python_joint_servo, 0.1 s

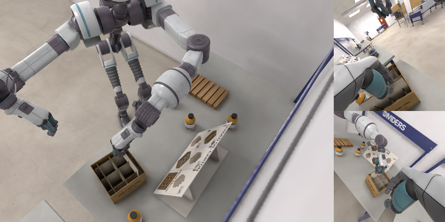R joints 89 69 -17 94 94 -98 -20, 660 -521 376, 0 -1 -100, 76 65 -1, 14, tips 22 41 153, 34 75 155, 9 75 155. L joints 126 7 -94 71 112 -49 -25, 787 -276 185, 0 -8 -100, -14 99 -8, 0, tips 22 -48 153, 33 -68 155, 8 -67 154. Torso joints 374. Base. Camera 1318 -330 1213, -51 27 -82, 46 89 1
right.servo_j([1.557, 1.202, -0.300, 1.645, 1.646, -1.718, -0.347])
right.gripper.move(0.014)
right.move_thumb(0.022, 0.041, 0.153)
right.move_index(0.034, 0.075, 0.155)
right.move_middle(0.009, 0.075, 0.155)
left.servo_j([2.192, 0.128, -1.638, 1.235, 1.954, -0.863, -0.434])
left.gripper.move(0.000)
left.move_thumb(0.022, -0.048, 0.153)
left.move_index(0.033, -0.068, 0.155)
left.move_middle(0.008, -0.067, 0.154)
torso.move(0.374)
base.move(0.000, 0.000, 0.000)

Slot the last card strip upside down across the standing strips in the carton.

right.servo_j([1.562, 1.209, -0.312, 1.645, 1.652, -1.710, -0.347])
left.servo_j([2.191, 0.129, -1.646, 1.236, 1.958, -0.855, -0.438])
left.move_thumb(0.025, -0.068, 0.146)
left.move_index(0.031, -0.058, 0.151)
left.move_middle(0.007, -0.057, 0.149)
